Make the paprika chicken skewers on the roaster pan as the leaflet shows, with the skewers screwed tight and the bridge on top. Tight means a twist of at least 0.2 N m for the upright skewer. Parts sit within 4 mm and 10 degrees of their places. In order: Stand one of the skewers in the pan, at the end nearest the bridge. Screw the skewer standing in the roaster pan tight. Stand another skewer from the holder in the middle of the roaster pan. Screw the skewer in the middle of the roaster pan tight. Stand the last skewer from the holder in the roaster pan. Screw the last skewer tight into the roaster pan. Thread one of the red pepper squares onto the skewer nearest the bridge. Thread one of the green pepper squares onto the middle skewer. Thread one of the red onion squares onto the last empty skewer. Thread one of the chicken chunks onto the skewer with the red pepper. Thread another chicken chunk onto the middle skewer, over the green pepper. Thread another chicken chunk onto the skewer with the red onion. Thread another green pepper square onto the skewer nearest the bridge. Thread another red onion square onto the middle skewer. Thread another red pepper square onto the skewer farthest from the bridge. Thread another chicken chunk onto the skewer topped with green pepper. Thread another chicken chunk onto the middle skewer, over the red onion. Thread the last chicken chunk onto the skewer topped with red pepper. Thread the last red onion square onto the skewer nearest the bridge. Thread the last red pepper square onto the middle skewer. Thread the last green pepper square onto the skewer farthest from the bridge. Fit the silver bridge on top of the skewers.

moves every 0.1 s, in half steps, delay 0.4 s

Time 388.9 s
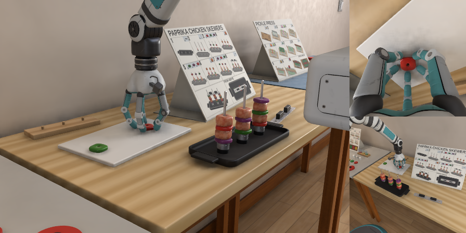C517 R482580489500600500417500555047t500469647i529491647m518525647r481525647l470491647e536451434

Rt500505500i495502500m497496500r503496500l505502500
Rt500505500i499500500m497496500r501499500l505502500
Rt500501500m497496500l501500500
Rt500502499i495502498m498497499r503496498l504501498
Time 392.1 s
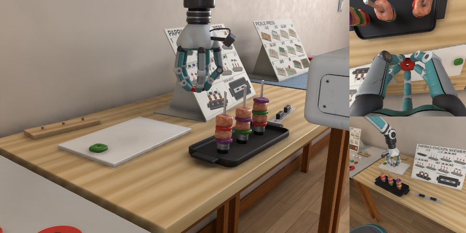C517 R517550477500600500402500518032t500477647i523492647m514519647r485520647l477492647e561417417

R548478480499478497500
R531488486501486498500
R515494493i493503497m495494496
hold
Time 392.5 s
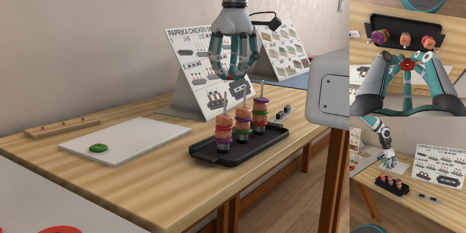C517 R536541469499600500400499492032t500477647i522492647m514519647r485520647l477492647e574408405

hold
hold
hold
hold
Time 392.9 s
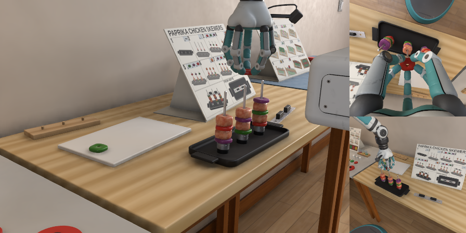C517 R543538465500600501402500480032t500477647i522492647m514519647r485520647l477492647e578405400

hold
R502512501
R502526501
R502530501
R500526500
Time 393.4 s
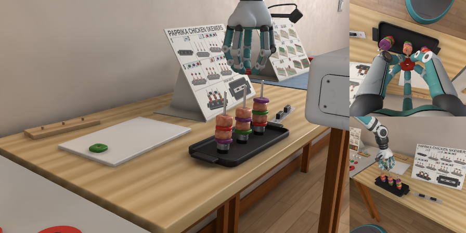C517 R543538466500600500402500480032t500477647i522492647m514519646r485520647l477492647e578405400

R501526498
R503530499
R503546499
R502560501
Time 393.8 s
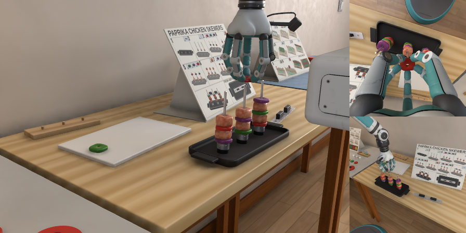C517 R543543466500600500402501480032t500477647i522492647m514519646r485520647l477492647e577406403

R502554501
R503534499499500502500t500504498i495502498m496496497r504495497l507502497
R503514499t500501499i498501499m499498499r501498499l502501499
Rt500499500i501500500m500501500r500501500l499500500
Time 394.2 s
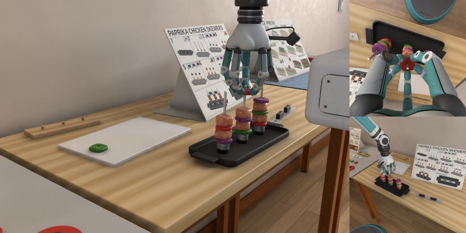C517 R543552466500600500402500480032t500477647i522492647m514519646r485520647l477492647e574409408

hold
Rt500499500i501500500m501501500r500501500l499500500
Rt500499500i501500500r499501500
Rt500497500i503499500m502502500r498502500l497499500
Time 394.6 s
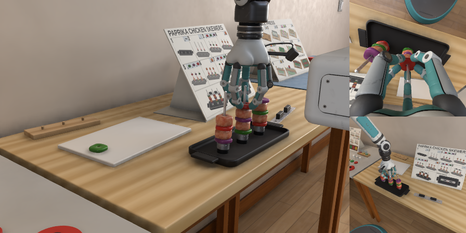C517 R543558466500600500402500480033t500477646i523492647m514520646r484520647l476492647e571412414

Rt500493500i506498500m504505500r497505500l494498500
Rm503504500r498503499
Rl497499499
Rm501501500
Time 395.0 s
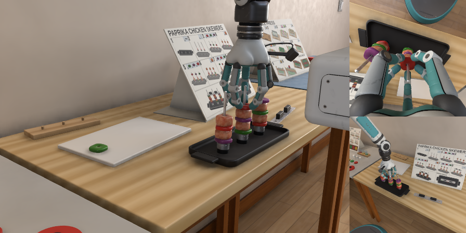C517 R543558466500600500402500480036t500475647i524492647m515521646r484522647l475492647e571412414

hold
hold
hold
R501484498
R501462498
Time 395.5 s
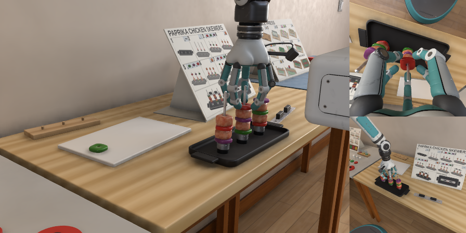C517 R543558466500600500402500480046t500468647i530490647m518525646r481525646l470491646e571412414

R501432498
R494414498
R460434492500506500500
R424470487500510500500
R399500484498510499500
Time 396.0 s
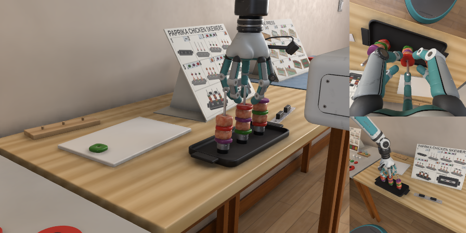C517 R543553466500600500402500480046t500468647i530490647m518525646r481525646l470491646e572411412

R393516484498508499500
R395524484
R397526483
R398530481501496503500
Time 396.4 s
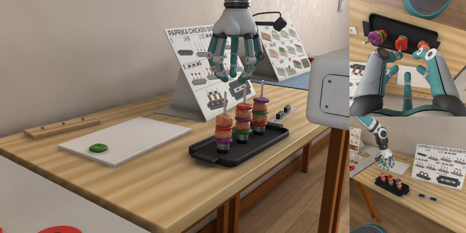C517 R532542464500600501401500485046t500468647i530490647m518525646r481525646l470491646e574407404

R400534482501490503500
R402538483499486502500
R403540481499488502500
R403542481499492502500
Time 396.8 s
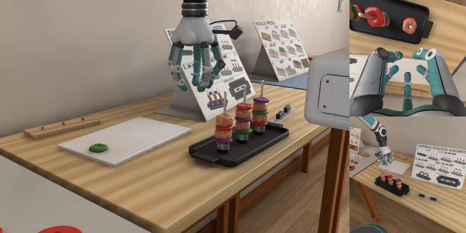C517 R509547460501600500401501487046t500468647i530490647m518525646r481525646l470491646e561412408

R405542480501494503500
R405544480501498503500
R407542480
R416538484499502502500
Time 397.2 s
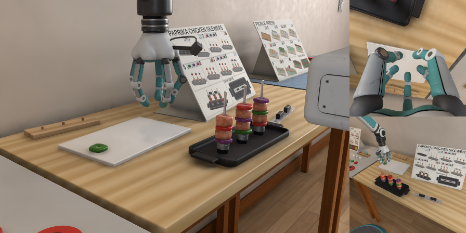C517 R487556456501600500402501479046t500468647i530490647m518525646r481525646l470491646e547421411

R430530487499504502500
R452520491
R473512492499502502500
R491504497
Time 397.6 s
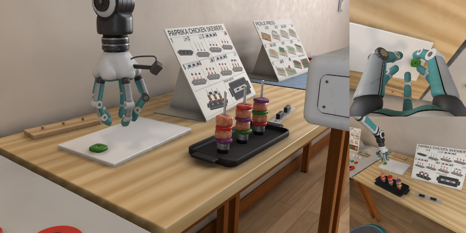C517 R466565452501600500403501478046t500468647i530490647m518525646r481525646l470491646e533433412

hold
hold
hold
hold
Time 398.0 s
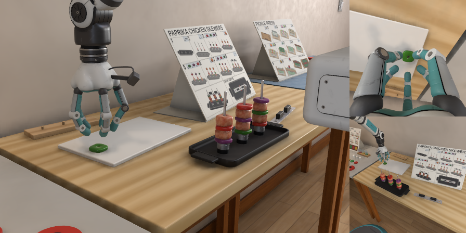C517 R457570450501600500402501480046t500468647i530490647m518525646r481525646l470491646e526442412

R504508501
R504522501
R504536500
R503542499
R503536499
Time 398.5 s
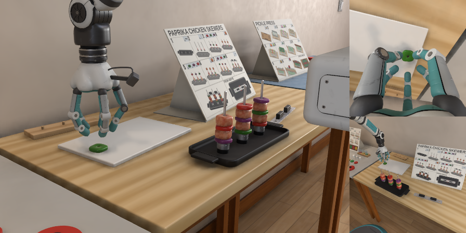C517 R457570450500600500402500480046t500468647i530490647m518525646r481525646l470491646e526442412

R502524501
hold
hold
Rt500502500i498501500m499499500r501499500l501500500
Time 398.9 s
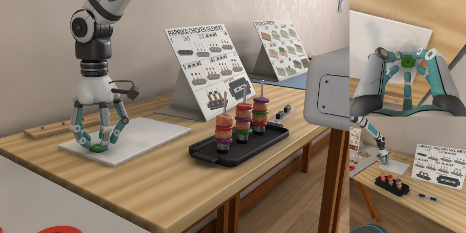C517 R457578450501600500402500480046t500468647i530490647m518525646r481525646l470491646e524446413

Rt500505500i495502500m497496500r503497500l504501500
Rt500505500
Rt500505500i495502500m497496500r503497500l504501500
Rt500505500i495502500m497496500r503496500l504501500
Rt500503500i495502500m499498500l504501500
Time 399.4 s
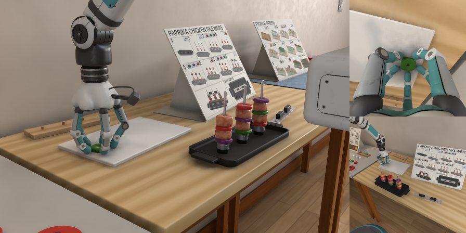C517 R457580450500600500402500480044t500470647i529491647m517524646r482524646l471491646e523448414

Rt500500499i499500500m501500500r499500500
Rt500499499l504501500
Ri500500499l504501500
Rt500503499i495502498m497496498r503496498l502501499
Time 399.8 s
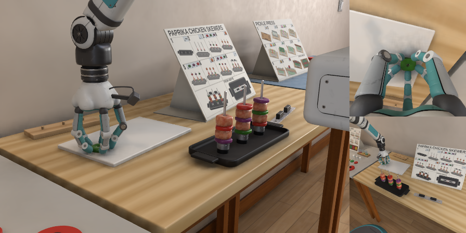C517 R457580450500600500402500480036t500474647i524492647m515521647r485522647l475492646e523448414

Rt500507498i490503496m494492497r506492497l506502497
R503500499t500505499i492502497m495494498r504494498l504501498
Rm496495498l504501498
Rr504495498l505502498
Rt500504498i493503497m496494497r505495497l506502497
Rt500505498i492504497r505494497l507503497
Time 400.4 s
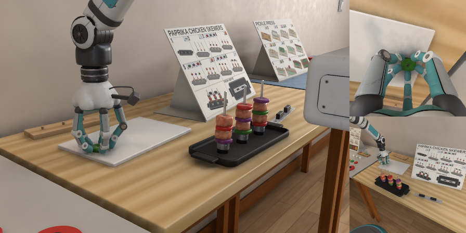C517 R457580450500600500402500480034t500476646i523493647m515520647r485520646l478493646e523448414

R504492501
R504484501
R502468501i492503496m495493496l507502497
R503456499
R503456499
R504464500
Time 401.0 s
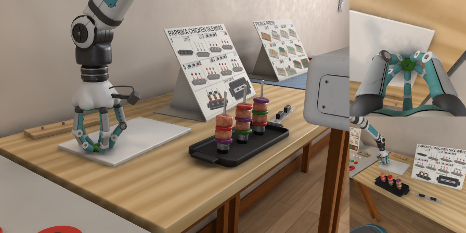C517 R457579450500600500402500480033t500476646i522493647m515520647r485520646l478493646e523448414

R502480501
R502492501
hold
hold
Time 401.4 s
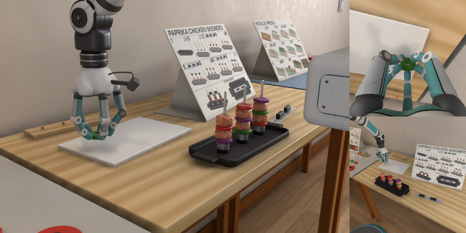C517 R457572450500600500402500480033t500476646i522492647m514520646r485520646l478493646e525443413

R517490500500502500500
R533482502500504500500
R556470504502506501500
R577460505500508500500
R590454504500510500500
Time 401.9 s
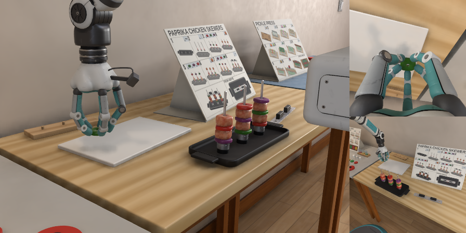C517 R457570450500600500402500480033t500476646i522492647m514520646r485520646l478493646e526442412

R595454503500510500500
R595454503500512500500
R595454503500514500500i493504497m496494497r505493497
R596456501498514499500
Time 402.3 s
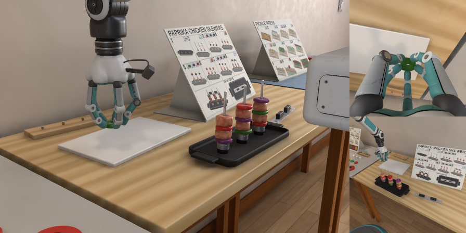C517 R467564451500600500401500484033t500476646i522492647m514520646r485520646l478493646e533433411

R596458500499514497500
R597460498499512497500
R598460496501510498500
R598460496500506500500
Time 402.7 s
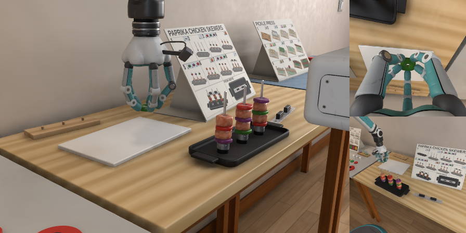C517 R487555451499600501400499493033t500476646i522492647m514520646r485520646l478493646e547420408

R595462497
R584468497
R570474496
R548480497
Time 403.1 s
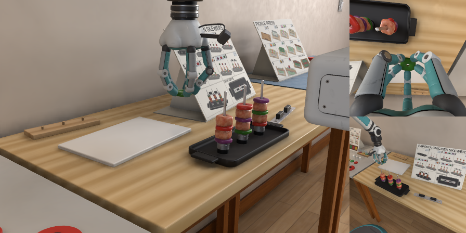C517 R508546451500600500400500502033t500476646i522493647m514520646r485520647l478493646e561411403

R530488499
R515494499
hold
hold
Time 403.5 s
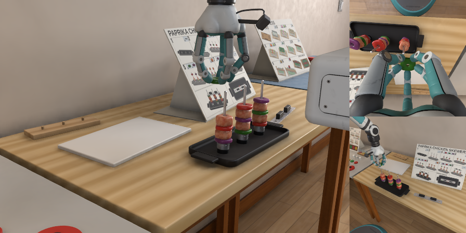C517 R527539450499600500400499503033t500476646i522493647m514520646r485520647l478493646e575404395

Rt499505498m496495497r505493496
hold
hold
hold
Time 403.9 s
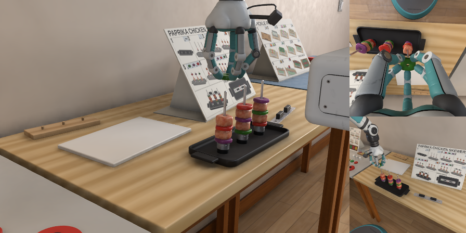C517 R530538450500600500400500503033t500476646i522493647m514520646r485520647l478493646e576404394

R502514501
R502526501
R502530501
R500526500
R503526499
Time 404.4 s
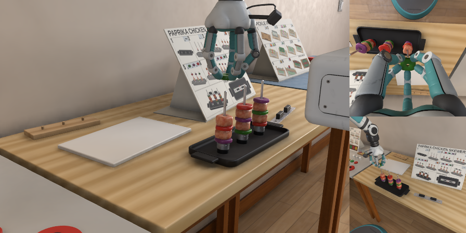C517 R529539450500600500400500503033t500476646i522493647m514520646r485520646l478493646e576404395

R503530499
R502546501
R502560501
R502552501
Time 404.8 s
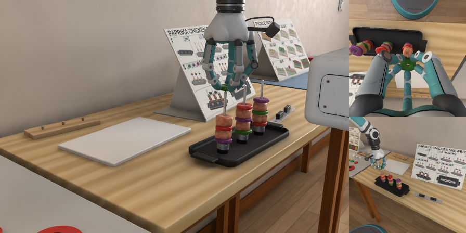C517 R529545450500600500400500503033t500476646i522493647m514520646r485520646l478493646e573406398

R503534499t500503498i495503497m497496498r504494497l505501498
R503516499t500501499i498501499m499499499r501498499l502501499
Rt500499500i501500500m500501500r500501500l499500500
Rr500501500
